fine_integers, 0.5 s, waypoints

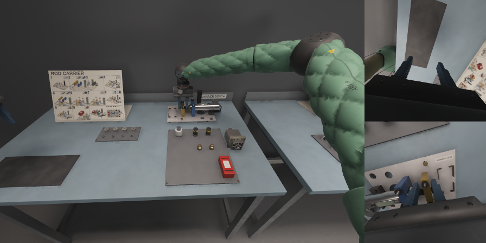R 881 -3 80, 0 0 -100, -5 100 0, 32. L 527 638 215, 0 0 -100, 100 6 0, 62. Base. Head 0 38. Camera 148 6 539, 79 0 -62, 0 -100 0
88091,-299,8028,-725,31375,-28,3181,52695,63786,21520,21543,22828,-47,6156,0,0,0,-26,6580

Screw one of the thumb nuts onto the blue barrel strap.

86520,2932,11149,-732,31378,-17,3982,52699,63740,21543,21547,22830,-42,6156,1,3,5,-28,6579
